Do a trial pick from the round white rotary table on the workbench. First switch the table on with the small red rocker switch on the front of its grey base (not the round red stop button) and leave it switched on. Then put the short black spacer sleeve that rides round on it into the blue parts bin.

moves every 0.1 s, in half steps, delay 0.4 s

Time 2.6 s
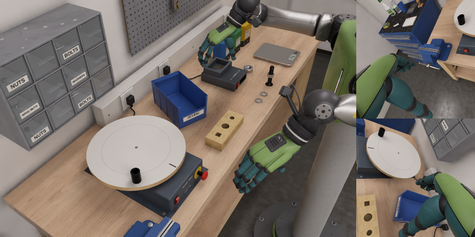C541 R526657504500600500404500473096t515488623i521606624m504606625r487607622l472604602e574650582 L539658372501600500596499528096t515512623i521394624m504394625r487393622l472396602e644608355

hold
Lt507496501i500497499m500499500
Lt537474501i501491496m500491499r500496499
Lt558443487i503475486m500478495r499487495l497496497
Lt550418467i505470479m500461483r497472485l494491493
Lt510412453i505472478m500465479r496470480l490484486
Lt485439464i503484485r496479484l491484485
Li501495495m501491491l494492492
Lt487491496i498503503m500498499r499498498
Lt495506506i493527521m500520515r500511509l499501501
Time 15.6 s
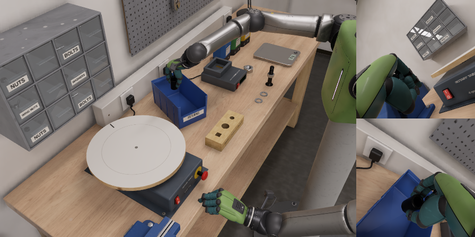C541 R484709539495600507434491574025t515525624i521566625m504564625r488558622l472560609e569655571 L506715392417548530545588483000t521456580i517452625m506457574r490460566l478461560e610656346

R501556498
R500538500
R500520500
hold
hold
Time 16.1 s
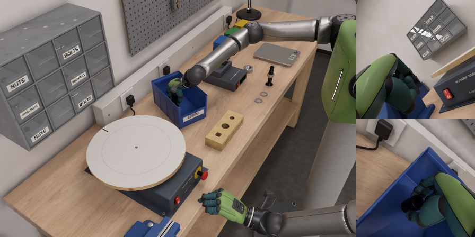C541 R484732539495600507434491574025t515525624i521566625m504564626r488558622l472560609e570667569 L506715392417548530545588483000t521456580i517452625m506457574r490460566l478461560e610656346

hold
R500506500t501510498i500493499m500497499
R500508500t500503500i500498500m500499500
R502506500t500499500i500501500m500501500r500501500l500501500
R502502500t500499500i500501500m500501500r500502500l500502500
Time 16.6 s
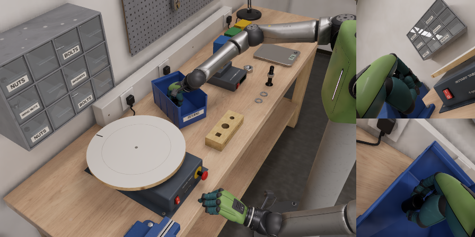C541 R484734539495600507434491574025t514525624i521566625m504564626r488558622l472560609e570668568 L506715392417548530545588483000t521456580i517452625m506457574r490460566l478461560e610656346

R502484500t500498500i500502500m500502500r500503500l500503500
R500460500t500498500i500502500m500503500r500503500l500503500
R500432500t500495500i500506500m500508500r500508500l500508500
R500414498t501490500i500511500m500513500r500513500l499517500e497452513
R498406500t501488500i500513500m500515500r500518500l499519501e498446511
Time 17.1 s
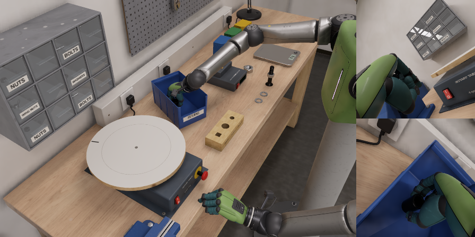C541 R484733539495600507434491574029t514523625i521568626m504566626r488559622l472562609e570668569 L506715392417548530545588483000t521456580i517452625m506457574r490460566l478461560e610656346

R500404500t501492500l500515500e500448508
R502406500m500505499r500511500e502452508
R506408501e502454508
R521410501e508456517
R537418502e512458526
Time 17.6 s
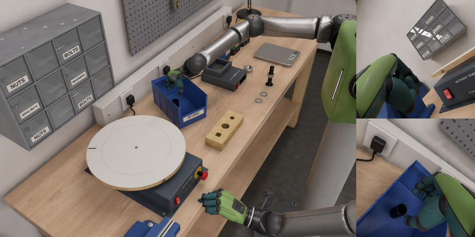C541 R484710539494600507434491574056t515511625i521582626m504582626r488578622l471583610e570656572 L506715392417548530545588483000t521456580i517452625m506457574r490460566l478461560e610656346

R548436501
R548456501
R531476499
hold
hold
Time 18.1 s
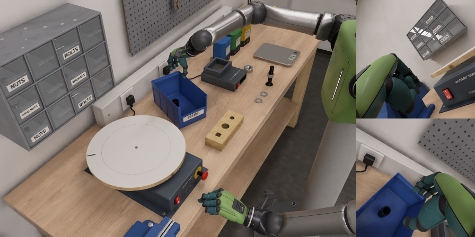C541 R491688539494600507434491574058t515510625i521583626m504584625r488584622l472585609e572645578 L506715392417548530545588483000t521456580i517452625m506457574r490460566l478461560e610656346

hold
hold
hold
hold
hold
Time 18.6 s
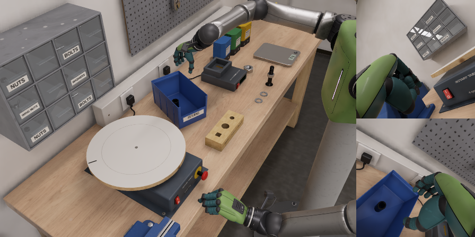C541 R495685539495600507434491574058t515510625i521583626m504584625r488584622l472585609e573643580 L506715392417548530545588483000t521456580i517452625m506457574r490460566l478461560e610656346

hold
hold
hold
hold
hold
